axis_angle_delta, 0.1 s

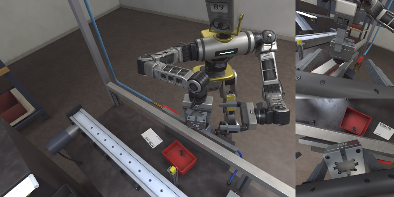R 466 -233 306, 1 0 -100, -34 -94 -1, 80. L 475 -126 310, -25 -96 -11, -97 26 -1, 110. Camera 962 -362 967, -70 -9 -71, 4 99 -16

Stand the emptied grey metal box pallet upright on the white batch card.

right position: -1.0 -4.8 -0.6; rotation: -0.03 0.09 -1.00 5.1; gripper: 7.0
left position: 0.1 2.5 1.1; rotation: 0.93 -0.30 -0.21 4.6; gripper: 11.0
